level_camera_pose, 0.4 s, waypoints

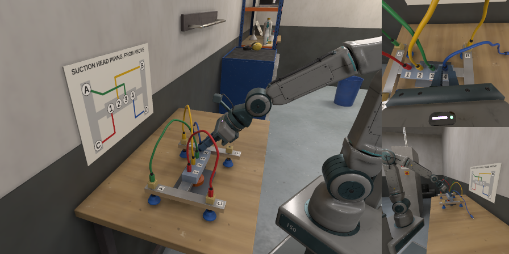R 43 411 655, -66 73 14, 21 1 98, 13. Base. Camera 525, 0 46 89, 100 0 0
R511603414434573514521501598013 B500500500

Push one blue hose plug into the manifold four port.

R511607414434574514521500598000
